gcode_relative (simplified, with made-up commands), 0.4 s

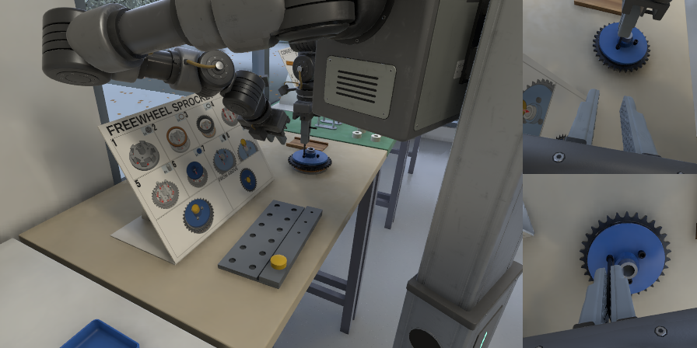R 419 -113 978, 1 1 -100, 43 -90 0, 5. L 374 38 1030, 24 -66 -71, -94 -34 0, 24. Base. Camera -264 600 1358, 70 -56 -45, -63 -78 0

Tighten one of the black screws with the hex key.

T1 G91 G1 X0.7 Y-0.4 Z-0.1 A0.0 B-0.1 C-0.4 S0.3
